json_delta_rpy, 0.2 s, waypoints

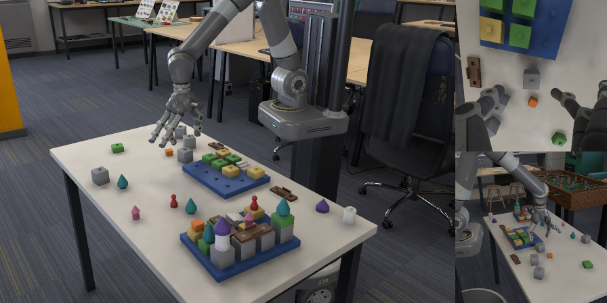R 512 31 105, 0 0 -100, 91 42 0, 92, tips 0 -66 176, 30 124 157, 0 50 178, -30 124 157. Base. Camera 854 1399 684, -32 -85 -42, -94 35 0

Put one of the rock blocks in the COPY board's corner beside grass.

{"arm": {"position": {"x": -0.1, "y": 0.0, "z": -7.7}, "rotation": {"roll": 0.0, "pitch": -0.1, "yaw": 0.0}, "grip": 0.49, "thumb": {"thumb_x": 0.0, "thumb_y": 10.0, "thumb_z": 0.0}, "index": {"index_x": 0.0, "index_y": 0.1, "index_z": -0.1}, "middle": {"middle_x": 0.0, "middle_y": -8.6, "middle_z": 0.0}, "ring": {"ring_x": 0.0, "ring_y": 0.4, "ring_z": 0.6}}, "base": {"forward": 0.2, "left": 0.0, "turn_left": 0.0}}
